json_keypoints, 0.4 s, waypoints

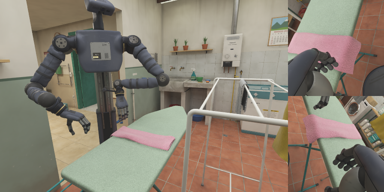R 378 -145 972, 1 8 -100, 0 100 8, 50, tips 15 14 124, 21 80 126, 4 79 126, -12 80 122, -28 82 109. L 181 88 955, -19 -1 -98, -98 -5 19, 64, tips 14 -7 125, 21 -86 126, 4 -86 125, -13 -87 122, -27 -89 109. Camera 1171 -4 1323, -94 26 -23, 27 96 -3
{"right": {"points": [377.6, -154.8, 1091.1, 378.4, -179.7, 968.6, 378.3, -109.9, 974.4], "thumb": [14.8, 14.3, 124.4], "index": [21.0, 79.6, 125.6], "middle": [4.0, 79.1, 125.6], "ring": [-12.3, 79.7, 122.0], "little": [-27.8, 82.0, 109.2]}, "left": {"points": [203.1, 89.3, 1073.0, 139.5, 85.7, 963.0, 221.7, 90.1, 947.3], "thumb": [14.4, -7.2, 124.5], "index": [20.9, -86.0, 125.9], "middle": [4.4, -86.0, 125.1], "ring": [-12.6, -86.8, 121.7], "little": [-27.3, -89.3, 109.1]}}

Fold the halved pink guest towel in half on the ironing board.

{"right": {"points": [378.0, -154.7, 1090.8, 378.8, -179.2, 968.4, 378.7, -110.2, 974.1], "thumb": [15.0, 14.0, 124.3], "index": [20.2, 79.3, 125.3], "middle": [4.0, 78.6, 125.2], "ring": [-12.3, 79.8, 121.9], "little": [-28.6, 81.5, 109.6]}, "left": {"points": [227.0, 75.1, 1087.5, 195.2, 67.4, 964.7, 276.4, 86.2, 971.0], "thumb": [14.6, -6.9, 124.5], "index": [20.9, -86.2, 125.9], "ring": [-12.6, -86.5, 121.7], "little": [-27.8, -89.5, 108.9]}}
